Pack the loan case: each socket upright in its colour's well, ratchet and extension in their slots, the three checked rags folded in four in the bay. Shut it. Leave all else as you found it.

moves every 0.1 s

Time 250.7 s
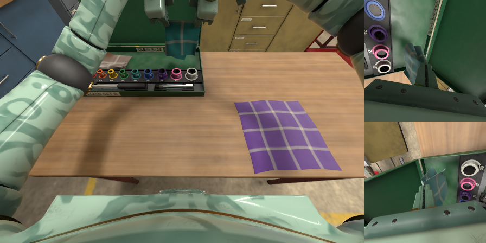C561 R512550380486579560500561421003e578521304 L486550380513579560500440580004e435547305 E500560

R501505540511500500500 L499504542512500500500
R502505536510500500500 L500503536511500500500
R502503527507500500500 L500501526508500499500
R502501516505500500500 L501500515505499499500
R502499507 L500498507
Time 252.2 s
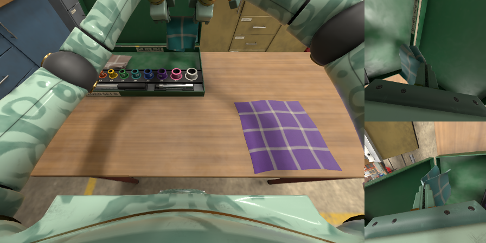C561 R513552395486570570500571429003e571526306 L486552395513571570500430571004e439546305 E500560

hold
hold
hold
hold
hold
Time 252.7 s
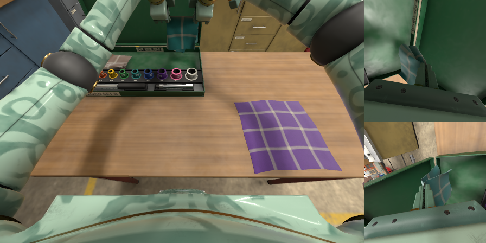C561 R513552395486570570500571429003e571526306 L486552395513571570500430571004e439546305 E500560

hold
hold
L500499500
R500503501500500499500 L500503500501500499500
R499507503500499499500 L499509501
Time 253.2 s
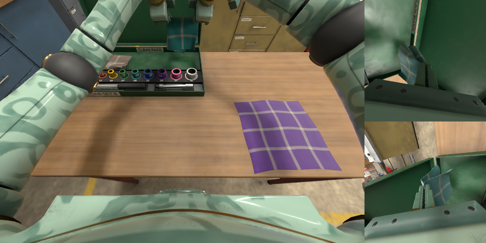C561 R512553395486570570500571429003e571526306 L486553395513570570500429571004e438546305 E500560

R498515505 L498515504
R497519508 L499519507
R498520511 L500518509
R499518512 L500516510
R499515510 L500514510
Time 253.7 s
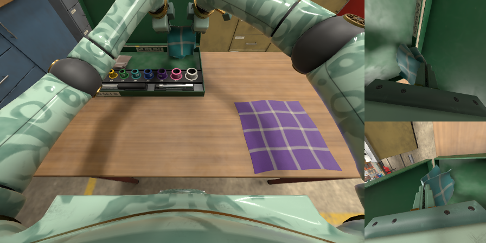C561 R512563400486570570501570429003e567531307 L485563399513570570500429571004e439549305 E500560

R499513508 L501513507
R499510500499500500500 L501511499500500500500
R500508491498500500500 L501509490499500500500
R501506485498500500500 L500506485498500500500
R500505483497500500500 L501504484497500500500
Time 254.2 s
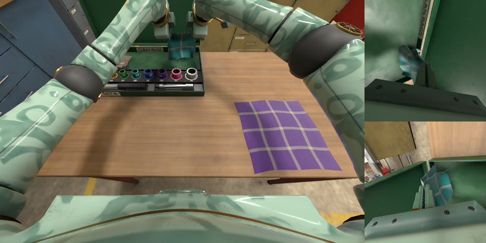C561 R511568398486572568501569427003e567534307 L486568397513571569500431572004e438553304 E500560

R500504482496500500500 L500504484496500500500
R499505480495500500500 L499504483495500500500
R501508479493500500500e510497499 L499506481493500500500
R501510478492500500500 L500508480492500500500
R502511479491500500500 L500512479491500500500
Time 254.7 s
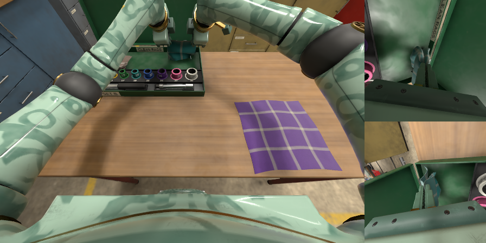C561 R512572388486579560501561421003e573534306 L486571387514578561499439579004e436556303 E500560

R501513479490500500500 L500514479491500500500
R500515479489500500500 L500516480489500500500
R500517480488500499500 L501519480488500500500
R500519482488500499500 L501521481487500500500
R499520485487500500500 L499521483487501500500
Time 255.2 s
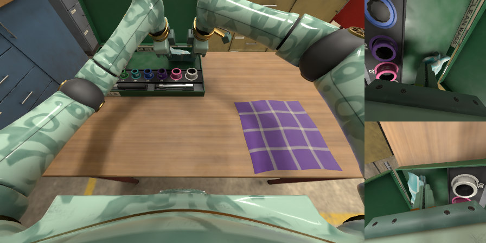C561 R512581378486589543501544410003e574536306 L486581377514589544499456590004e436560301 E500560

R500521487487500500500 L499519487487501500500
R500520489487500500500 L499517490487500500500
R500515493490500500500 L499513494490500500500
R500508496494500500500 L500508496494500500500
L500504498
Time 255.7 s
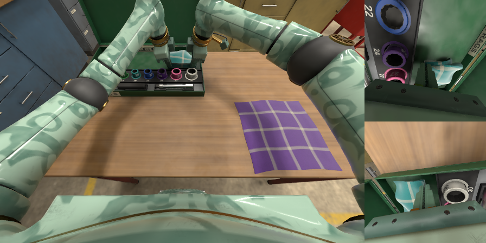C561 R512589374486595527501528404003e569539306 L485588374514595528499472596004e438560302 E500560

hold
L500499499
hold
hold
R500499498497501500500 L500499498497500501500
R500499497494501501500 L500499496494500501500
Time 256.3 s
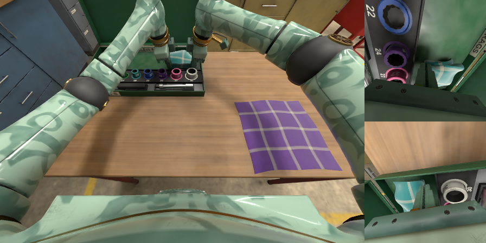C561 R512589374486596525500525403003e569539307 L485588373514596526500474597004e439559302 E500560

R499499494491500501500 L500499493490500501500
R499499492489500500500 L500500492488500500500
R500499493490500500500 L499499493490500500500
R500499495493500500500 L500500495493500500500
L500499497
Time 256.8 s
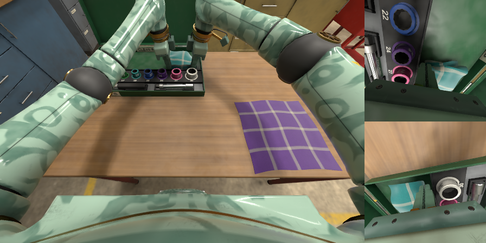C561 R512589371486598510500510401003e563538307 L485589370514599510500490599004e444554304 E500560

hold
hold
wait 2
R500494500502500499500 L499496501502500500500
R500489502504500499500 L499490503505500500500
R500482505508500500500 L499482507508500500500
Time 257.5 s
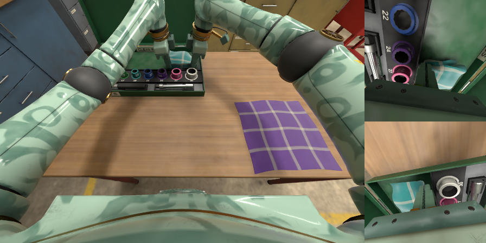C561 R512586372487598513500513401003e563536307 L485587371514598513500487599004e443554304 E500560

R499477508511500500500 L498477510510500500500
R499474511512500500500 L499474512512500500500
R499475513512500500500 L499474512513500500500
R500476513512500500500e508488499 L500475512513500500500
R501475513513500500500 L501476511512500500500
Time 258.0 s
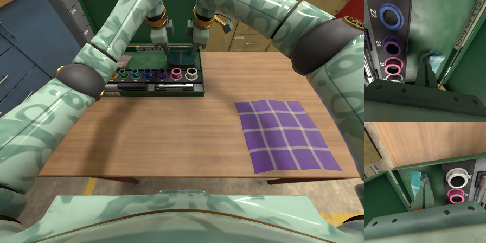C561 R511574377486594532500533406003e568531307 L485574377513593533500467594004e440552304 E500560

R501475513513500500500 L501475513512500500500
R500475515513500500500 L501475515513500500500
R499476517513500500500 L499476517514500500500
R499476519514500500500 L498477519515500500500
R499478521515500500500 L498479523514500500500
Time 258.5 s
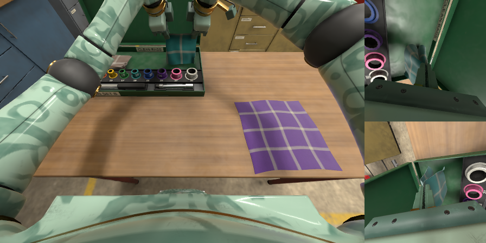C561 R511562386486584553501554416003e569527306 L485562386513583554500446584004e438549305 E500560

R500481523514500500500 L500482525514500500500
R501486524512500500500 L501486524512500500500
R501489523510500500500 L501489522511500500500
R500494517508500500500 L501493516508500499500
R500497511505500500500 L500497510505500500500
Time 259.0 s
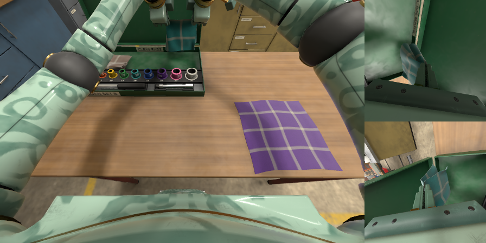C561 R511555397486572568501569428003e566527307 L485556397513572568500431572004e440546305 E500560

R500499505 L500499504
hold
hold
hold
hold
